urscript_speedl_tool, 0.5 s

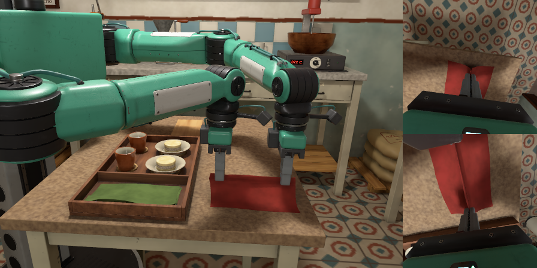R 46 326 641, 0 100 0, -12 0 -99, 2. L 191 327 626, 0 100 0, -12 0 -99, 2. Base. Camera 373, 0 34 94, 100 -1 0

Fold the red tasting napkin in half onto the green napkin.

speedl(in_tool([-0.002, 0.000, -0.117, 0.01, -0.01, 0.00]), a=5) # right
rq_move(243) # right
speedl(in_tool([0.000, -0.001, -0.115, 0.00, -0.01, 0.00]), a=5) # left
rq_move(248) # left
set_base([0.000, 0.000, 0.000])
